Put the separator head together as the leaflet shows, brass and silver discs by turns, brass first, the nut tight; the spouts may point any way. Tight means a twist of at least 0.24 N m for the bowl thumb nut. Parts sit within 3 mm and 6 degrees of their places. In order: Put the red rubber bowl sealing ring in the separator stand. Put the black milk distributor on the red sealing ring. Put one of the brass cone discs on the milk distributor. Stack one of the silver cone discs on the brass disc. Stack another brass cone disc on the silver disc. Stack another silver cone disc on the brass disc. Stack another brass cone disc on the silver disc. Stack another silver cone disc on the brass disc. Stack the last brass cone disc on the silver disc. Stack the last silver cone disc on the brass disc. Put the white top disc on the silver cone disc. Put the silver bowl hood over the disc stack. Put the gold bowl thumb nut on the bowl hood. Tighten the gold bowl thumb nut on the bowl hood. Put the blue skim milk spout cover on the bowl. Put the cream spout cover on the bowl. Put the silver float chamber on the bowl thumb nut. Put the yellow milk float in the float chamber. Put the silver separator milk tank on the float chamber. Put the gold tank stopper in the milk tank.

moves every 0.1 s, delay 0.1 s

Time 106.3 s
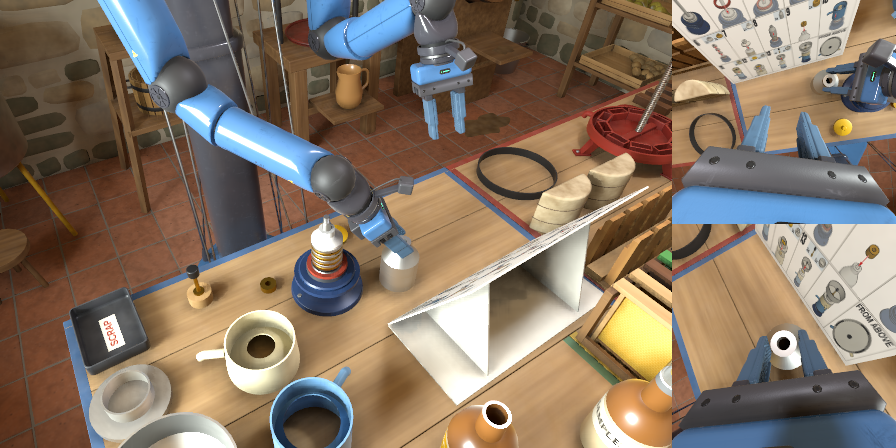C544 R532668410560579511518500402034e430600441 L551622435520594472403517485039e498606508

R499503501500500501490
R499503501500500500490
R499503501500500500490
hold
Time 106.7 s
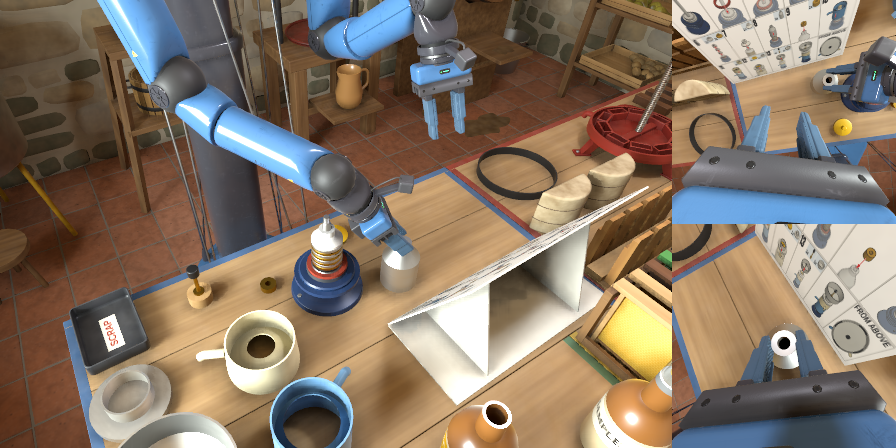C544 R532668410560579511518500402033e430600442 L551622435520594472403517485039e498606508

hold
hold
R499491501
R498478502
R493464502
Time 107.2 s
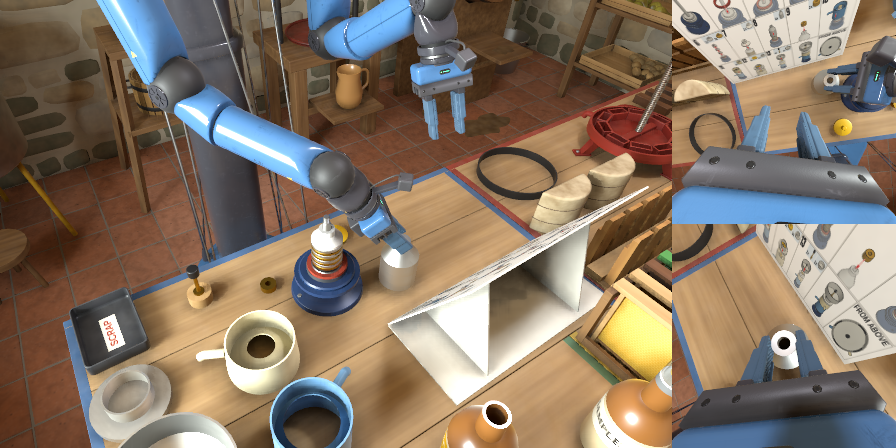C544 R532664410560580511518500402033e429601443 L551622435520594472402517485039e498606508

R484458505
R477457506
R472459507
R470460508
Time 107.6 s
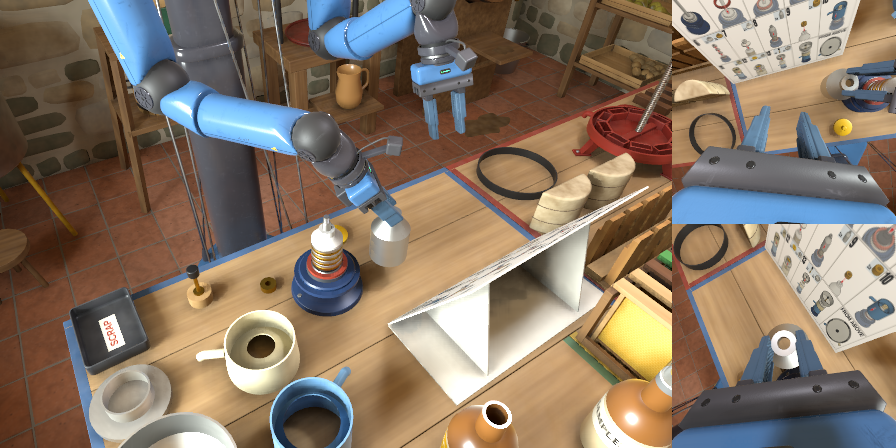C544 R520643413560580510518500402033e419604447 L551622435520594472402517485039e498606508

R471461508500499500500
R471461508
R471461508
R470462508
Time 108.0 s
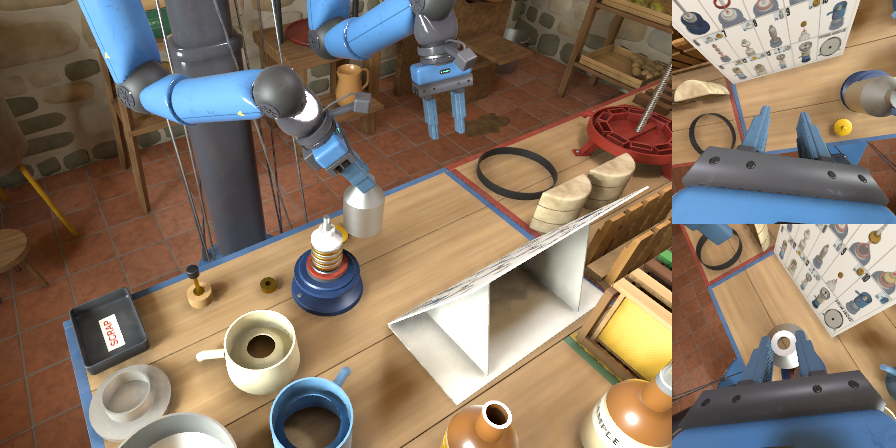C544 R507626416559580511518500402033e411605452 L551622435520594472402517485039e498606508

R470465508
R471474508
R474484507
R481493505
